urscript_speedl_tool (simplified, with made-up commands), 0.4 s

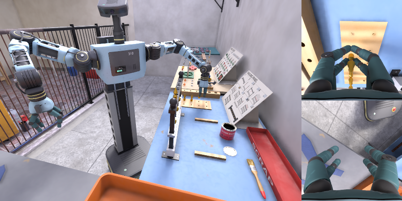R -468 396 532, 0 100 0, 93 0 37, 59, tips 19 -38 131, 19 37 131, -19 37 131, -19 -37 131. L 410 543 1088, 0 100 0, -25 0 -97, 0, tips 18 4 130, 19 -8 131, -19 -13 131, -19 11 131. Base. Camera 618, -1 47 88, 100 3 0

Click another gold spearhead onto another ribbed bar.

right: speedl(in_tool([0.000, 0.000, 0.000, 0.00, 0.00, 0.00]), a=5)
right: rq_move(120)
right: set_thumb([0.000, 0.000, 0.000])
right: set_index([0.000, 0.000, 0.000])
right: set_middle([0.000, 0.000, 0.000])
right: set_ring([0.000, 0.000, 0.000])
left: speedl(in_tool([0.000, 0.001, -0.012, 0.00, 0.00, 0.00]), a=5)
left: rq_move(255)
left: set_thumb([0.000, 0.000, 0.000])
left: set_index([0.000, 0.000, 0.000])
left: set_middle([0.000, 0.000, 0.000])
left: set_ring([0.000, 0.000, 0.000])
set_base([0.000, 0.000, 0.000])
